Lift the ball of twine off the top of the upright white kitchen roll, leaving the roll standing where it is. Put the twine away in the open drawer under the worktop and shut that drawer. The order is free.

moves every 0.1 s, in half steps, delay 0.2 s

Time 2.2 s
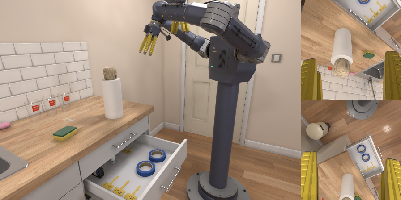C518 R550487567500600500544500410110e526453646 L487516507457590490523500403110e565481447

L392534509499504512500
L398532509499504510500
L406526509498502508500
L423522507498502506500e471512550
L442514507
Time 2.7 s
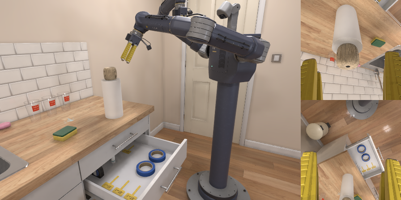C518 R550487567500600500544500410110e526453646 L458525509450586490519500402110e553490461

L466506503
hold
hold
hold
L498502499499500502500
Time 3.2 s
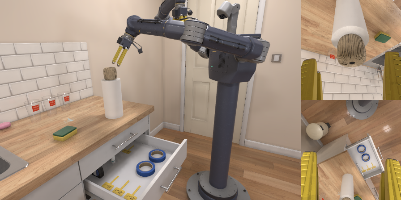C518 R550487567500600500544500410110e526453646 L450527510449585490518500402110e550491467

L490514497
L483530495
L473542492
L469548493
L470548496
